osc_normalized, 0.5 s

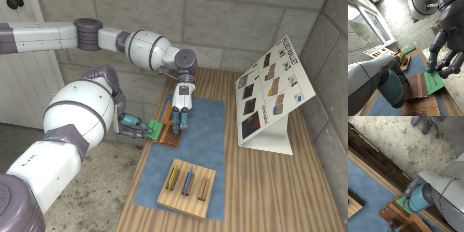R 750 132 23, 87 4 -49, -49 7 -87, 0, tips 22 51 153, 29 66 154, 6 67 154. L 857 141 31, -3 -34 -94, -2 94 -34, 0, tips 30 -54 100, 26 -60 154, 8 -54 94. Base. Camera 817 -443 632, 3 74 -67, 100 1 5

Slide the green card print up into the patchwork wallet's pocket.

[0.000, 0.000, 0.000, 0.000, 0.000, 0.000, 1.00, 0.000, 0.000, 0.000, 0.000, 0.000, 0.000, 0.000, 0.000, 0.000, -0.030, 0.015, 0.033, 0.000, 0.000, 0.000, 1.00, 0.000, 0.000, 0.000, 0.000, 0.000, 0.000, 0.000, 0.000, 0.000, 0.000, 0.000, 0.000]
